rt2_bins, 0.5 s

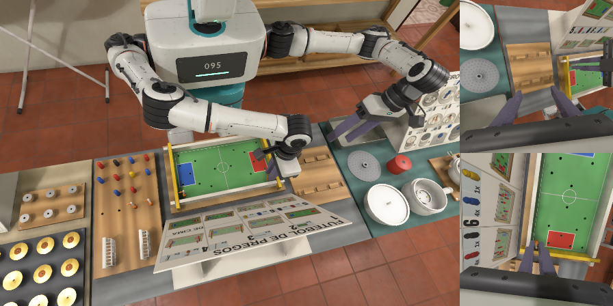R 434 137 48, 0 0 -100, -100 1 0, 12. L 391 363 139, 0 -34 -94, 0 -94 34, 76. Base. Camera 672 -116 747, -43 18 -89, 23 97 8

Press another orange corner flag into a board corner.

0 130 87 154 127 129 128 222 128 128 128 128 128 128 103 128 128 128
